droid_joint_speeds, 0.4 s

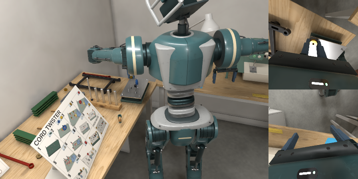R joints 65 88 -92 135 -110 72 -130, 274 -332 111, 0 0 -100, 0 100 0, 110. L joints 70 45 -90 88 77 -76 -150, 490 249 65, 0 0 -100, -23 -97 0, 23. Torso joints 445. Base. Camera -903 210 869, 84 2 -55, -3 -100 -7

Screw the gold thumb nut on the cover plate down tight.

[0.00, 0.00, 0.00, 0.00, 0.00, 0.00, 0.00, 0.00, 0.00, 0.00, 0.00, 0.00, 0.00, 0.00, -0.01, 0.67, 0.000, 0.000, 0.000, 0.000]
